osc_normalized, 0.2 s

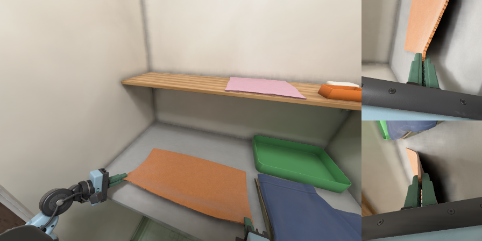R 447 -103 855, 91 1 -42, -42 0 -91, 4. L 447 382 860, 85 -34 -40, -43 0 -90, 3. Base. Head 20 30. Camera 195 31 1345, 81 30 -50, 34 -94 0

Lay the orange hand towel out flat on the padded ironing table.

[-0.058, 0.001, -0.053, -0.002, 0.010, 0.000, 0.88, -0.058, 0.001, -0.052, -0.003, 0.010, 0.000, 0.94, 0.000, 0.000, 0.000, 0.000, 0.000]
